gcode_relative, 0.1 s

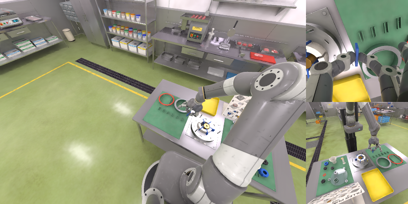R 556 90 150, 4 8 -100, 45 89 9, 1, tips 0 -14 175, 30 95 176, 0 10 178, -30 95 177. Base. Camera 7 187 911, 55 25 -80, 41 -91 0

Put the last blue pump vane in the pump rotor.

G91 G1 X-0.6 Y-5.2 Z3.6 A0.0 B0.0 C-3.5 S0.0
